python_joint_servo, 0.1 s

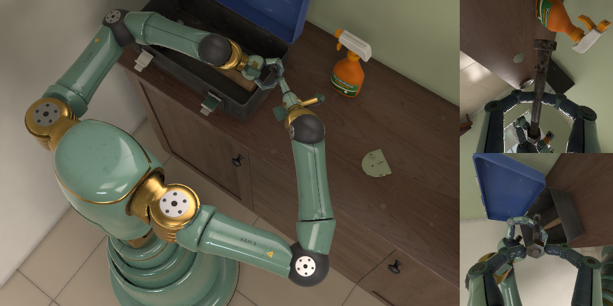R joints 85 80 -62 121 111 -49 159, 405 -178 278, 52 68 -52, -22 -48 -85, 18, tips 0 -16 85, 0 13 84. L joints 93 15 -76 99 -114 53 68, 435 -154 247, 38 -72 -58, 78 -9 62, 3, tips 0 9 84, 0 -5 84. Torso joints 332. Camera -65 -473 1337, 25 26 -93, 60 -80 -6
right.servo_j([1.486, 1.403, -1.077, 2.110, 1.934, -0.854, 2.769])
right.gripper.move(0.018)
right.move_thumb(0.000, -0.016, 0.085)
right.move_index(0.000, 0.013, 0.084)
left.servo_j([1.623, 0.256, -1.329, 1.734, -1.981, 0.925, 1.182])
left.gripper.move(0.003)
left.move_thumb(0.000, 0.009, 0.084)
left.move_index(0.000, -0.005, 0.084)
torso.move(0.332)

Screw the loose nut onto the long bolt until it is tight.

right.servo_j([1.486, 1.403, -1.078, 2.110, 1.934, -0.854, 2.766])
right.gripper.move(0.028)
right.move_thumb(0.000, -0.019, 0.084)
right.move_index(0.000, 0.019, 0.084)
left.gripper.move(0.000)
left.move_thumb(0.000, -0.005, 0.073)
left.move_index(0.000, 0.016, 0.063)
